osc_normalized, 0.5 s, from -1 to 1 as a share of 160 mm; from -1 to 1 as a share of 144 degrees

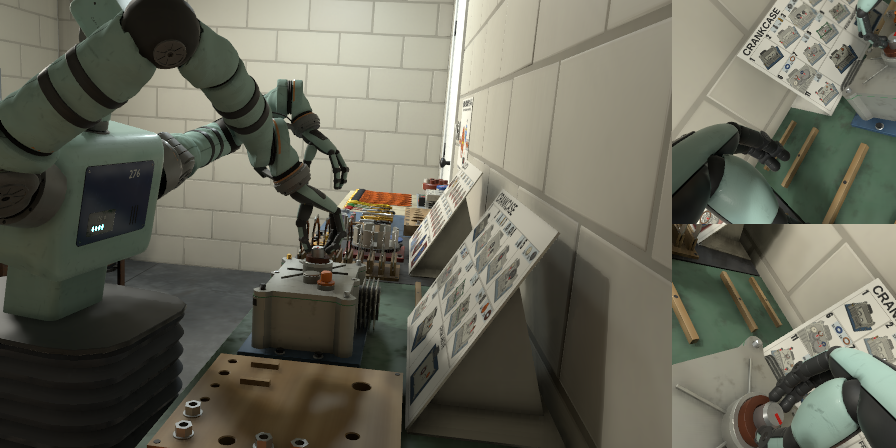R 444 104 1011, 0 0 -100, 87 49 0, 22, tips 13 22 104, 20 56 105, 6 56 105. L 365 361 1093, 1 0 -100, -98 19 -1, 66, tips 13 0 105, 20 -79 106, 5 -78 105. Camera 741 -872 1241, -26 95 -18, 96 28 6

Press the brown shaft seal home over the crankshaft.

[-0.003, -0.003, -0.075, 0.000, 0.000, 0.000, 0.40, 0.002, -0.011, 0.007, 0.001, 0.013, 0.004, 0.000, 0.011, 0.006, 0.000, 0.000, 0.000, 0.000, 0.000, 0.000, -0.64, 0.000, 0.000, 0.000, 0.000, 0.000, 0.000, 0.000, 0.000, 0.000]
